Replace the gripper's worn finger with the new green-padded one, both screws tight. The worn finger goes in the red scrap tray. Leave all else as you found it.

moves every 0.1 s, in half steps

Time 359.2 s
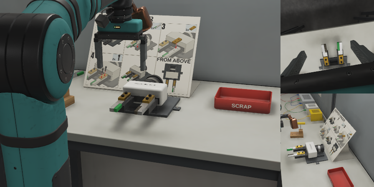C520 R486581530500600500403500525110

R501498498
B504502500
B513506500
B526512500
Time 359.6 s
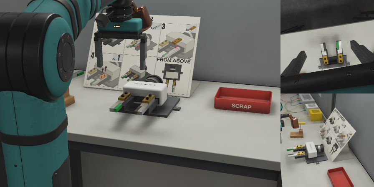C520 R486581533500600500403500525110

B539518500
B549523500
B555526501
B557527501
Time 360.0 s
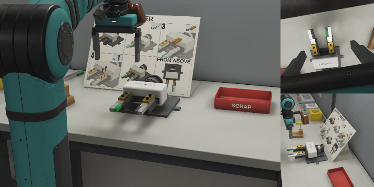C520 R482581556500600500403500525110

R497496495 B556527500
B552524500
B545521500
B534516501
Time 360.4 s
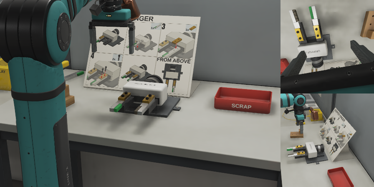C520 R477581578500600500403500525110

B521510500
hold
hold
hold
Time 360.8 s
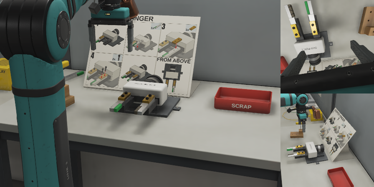C520 R476581581500600500403500525110

hold
hold
hold
hold
R481498507500502500494
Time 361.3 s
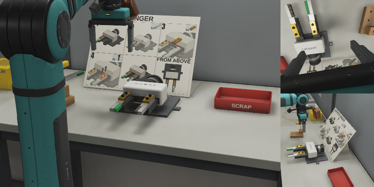C520 R477581581500600500403500525110

R461500517500506500481
R429502532500510500500
R402504544500514500485
R378506553500518500500
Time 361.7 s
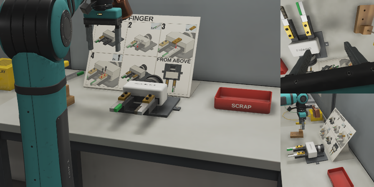C520 R468581585500600500404500529076

R363508561500520500486
R355508565502520501500
R355508567502520501488
R360510562501520503500
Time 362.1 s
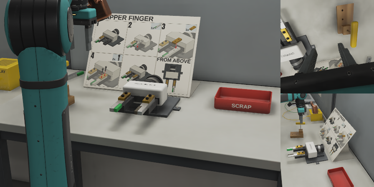C520 R447583595501600500408501539050

R375514556501518503500
R412526539
R449534521
R479530508
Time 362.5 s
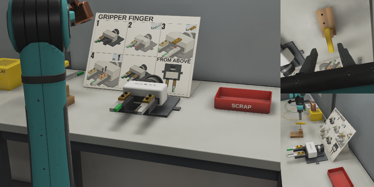C520 R431586602500600500411500546050

R494516500500502500500
R498504499
hold
hold
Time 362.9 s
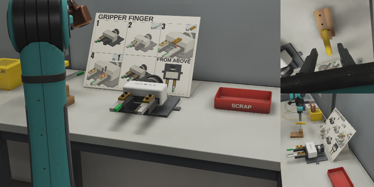C520 R430589603501600500412501547050

hold
hold
hold
R503496497
R504494495
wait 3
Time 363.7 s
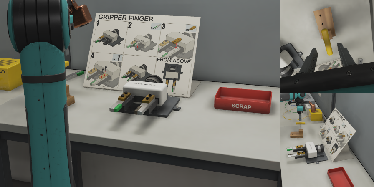C520 R430588602500600500412500547050

hold
R501520498
R501544498
R501572498
R501590498500500500495
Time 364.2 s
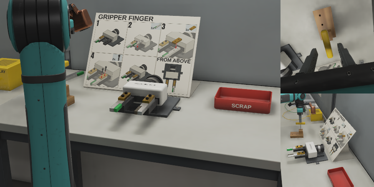C520 R430594602501600500412501547050

R503596499
R503592499502500501487
R503572497
R501550496502500501492
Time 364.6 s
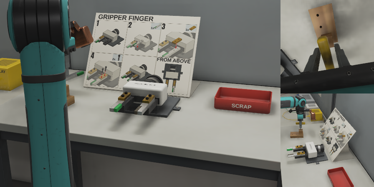C520 R430608603500600500411500547036

R501526496
R501510498500500500495
hold
R501500498500500500477
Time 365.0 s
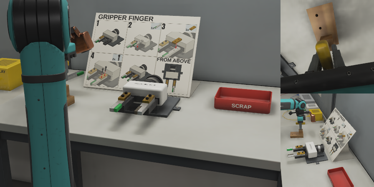C520 R430612603500600500411500547023

hold
hold
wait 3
R501474498
R501448496
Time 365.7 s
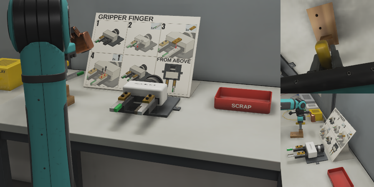C520 R430612603500600500411500547017

R503416497
R509396492500506500500
R532400479500528500500
R561416461500558500500
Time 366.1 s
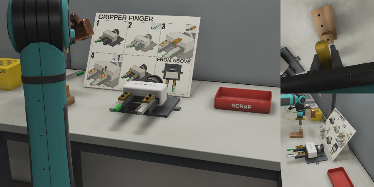C520 R431598602500600500413500550017

R597442439500594500500
R625466425500620500500
R641482413500634500500
R649490407498642499500
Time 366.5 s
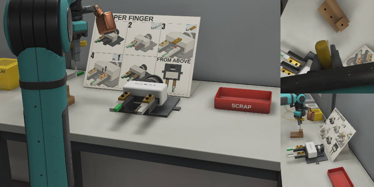C520 R448591592500600501452499588017

R652492406498644499500
R652492406498646499500
R652494406499646497500
R652494406499646497500
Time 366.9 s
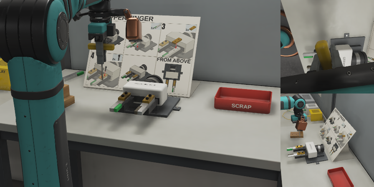C520 R468590580499600501518500598017

R653492404499646497500
R649494407498644499500
R637504414498630499500
R616518428498610499500
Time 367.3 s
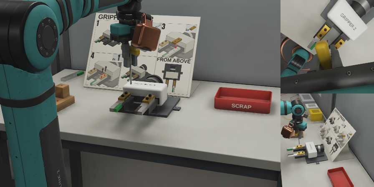C520 R494590565499600501586500550017

R579534450499576497500
R543544472
R519536487499518497500
hold
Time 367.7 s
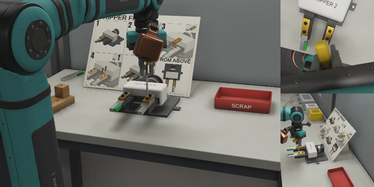C520 R504595559500600500598500520017

hold
hold
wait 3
R496498499
hold
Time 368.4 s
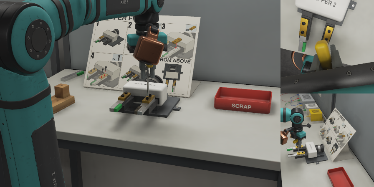C520 R504597558500600500598500519017

hold
R498498499
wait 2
R498502499
R496506499
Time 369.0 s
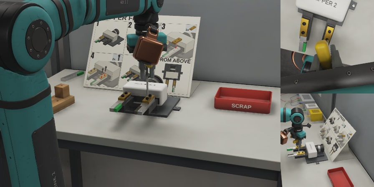C520 R504597559500600500598500519017

R496510499
R496514499
hold
hold
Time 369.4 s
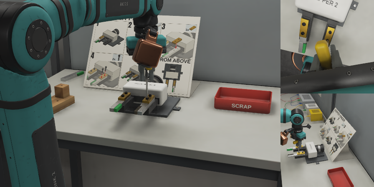C520 R503599559500600500598500519017

hold
R499502497500454500500
R499502497500408500500
R499500497500368500500
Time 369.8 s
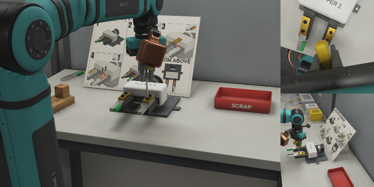C520 R503599559500600500593500536017

R499500497500352500500
R499500497500346500500
R499500497500346500500
R498500499500344500500
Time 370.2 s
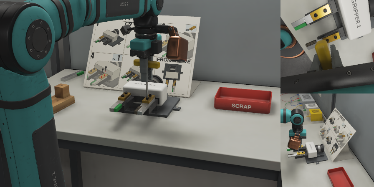C520 R504599559500600500540500592017

R498500499500344500500
R498500499502344501500
R501500498502344501500
R501500498502346501500
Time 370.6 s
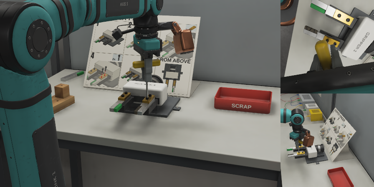C520 R504599559500600500460500591017

R501500498502346501500
R500500500500346500500
R500500500500344500500
R498500499500344500500
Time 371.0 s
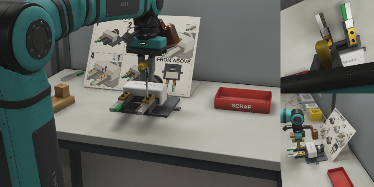C520 R504599559500600499406501533017

R498500499502344501500
R498500499501344503500
R500500500501344503500
R500500500499344502500
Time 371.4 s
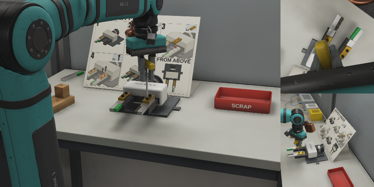C520 R504599559500600500412500452017

R498500499500344500500
R498500499502344501500
R498500499502346501500
R499500497499346502500
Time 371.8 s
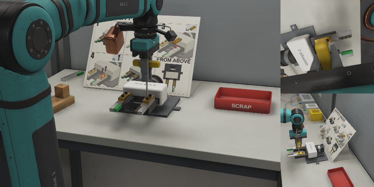C520 R504599559501600500466500406017

R499500497500352500500
R499494497500390500500
R499488497500434500500
R498486499
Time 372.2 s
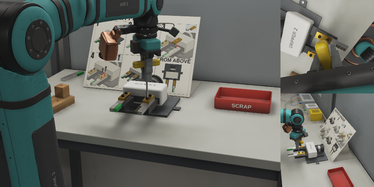C520 R504599559500600500539500408017

hold
hold
hold
hold
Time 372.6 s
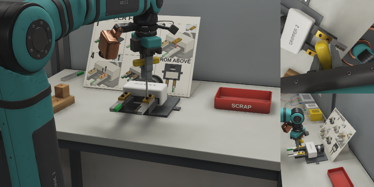C520 R503597559500600500543500410017

R501498498500546500500
R501498498500592500500
R501498498500632500500
R501496498500646500500
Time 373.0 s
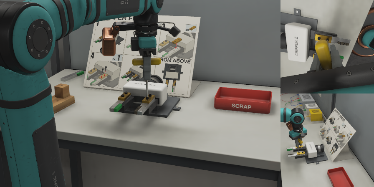C520 R504597559500600500499500400017

R501496498500650500500
R501496498500652500500
R499498497500652500500
R499498497501654498500
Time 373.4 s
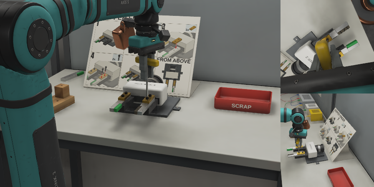C520 R504597559499600499434499425017

R499498496501654498500
R499498496501654498500
R499498497501654498500
R499498497501654498500
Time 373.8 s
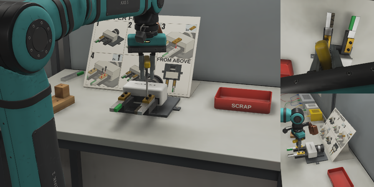C520 R504597559500600500400500498017

R499498497500654500500
R499498497500654500500
R499496497500654500500
R499496497500654500500
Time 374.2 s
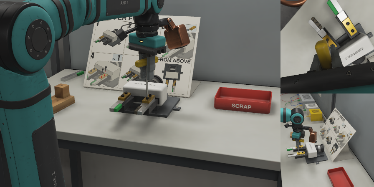C520 R504597559499600500439499579017

R499498497500652500500
R499498497498652499500
R498498499498654499500
R498498499498654499500
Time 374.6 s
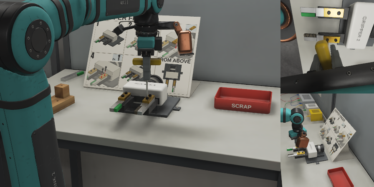C520 R504597559500600500516500599017

R498498499500654500500
R498498499500654500500
R498498499500654500500
R498498499499654502500
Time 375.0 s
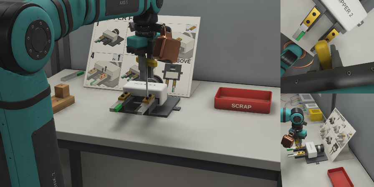C520 R504597559500600500583499555017

R498498499499654502500
R499498497499646502500
R499504497500608500500
R499510497
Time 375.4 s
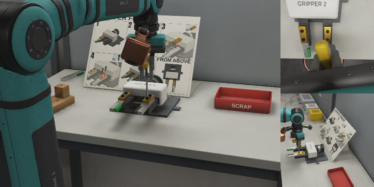C520 R503597559500600500600500491017

R499510497500526500500
hold
hold
hold
hold
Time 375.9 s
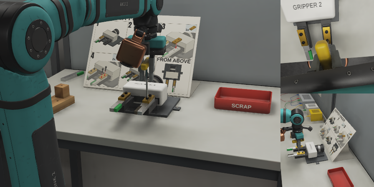C520 R503599559500600500598500480017

R499500497500454500500
R499500497500408500500
R499500497500370500500
R499500497500354500500
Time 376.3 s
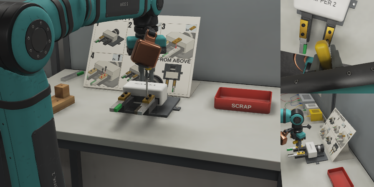C520 R503599559500600500599500515017

R499500497500348500500
R499500497500346500500
R499500497500344500500
R499500497500344500500
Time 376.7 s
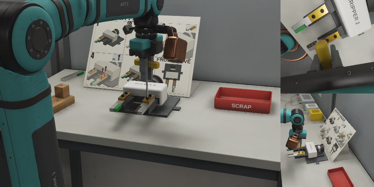C520 R504599559500600500557500582017

R499500497500344500500
R499500497502346501500
R499500497502346501500
R499500497502346501500
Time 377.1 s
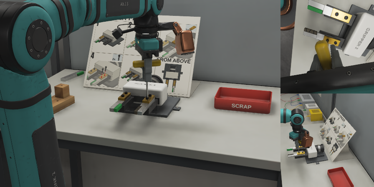C520 R504599559500600500469500595017

R498500499500344500500
R498500499500344500500
R498500499500344500500
R499500497501344503500
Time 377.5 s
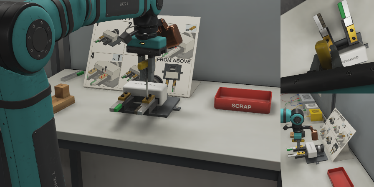C520 R504598559501600500409501541017

R499500497501344503500
R501500498499346502500
R498500499500346500500
R498500499500346500500
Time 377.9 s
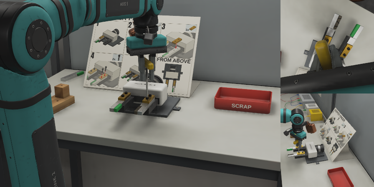C520 R504598559500600500404500471017

R498500499500344500500
R498500499499344502500
R498500499499344502500
R498500499499346502500
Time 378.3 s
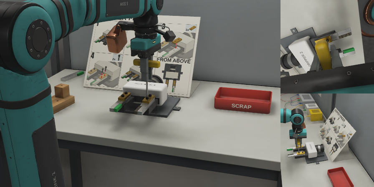C520 R504598559500600500466500406017

R499500497500346500500
R499500497500352500500
R499494497500390500500
R499488497
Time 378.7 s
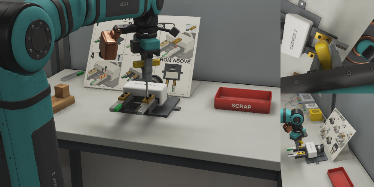C520 R504598559500600501536500407017

R498486499
R499486497500490500500
hold
hold
